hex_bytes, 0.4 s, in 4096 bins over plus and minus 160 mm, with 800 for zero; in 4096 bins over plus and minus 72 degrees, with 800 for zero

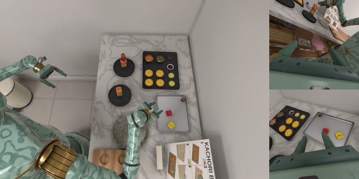R 135 917 285, 59 64 50, 64 1 -77, 51. L -474 971 483, 84 33 -43, -30 -39 -87, 110. Base. Camera 1039, 1 92 40, 100 -1 0

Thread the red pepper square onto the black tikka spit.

84D9A4AB069380592088C800800800800800800000800800800
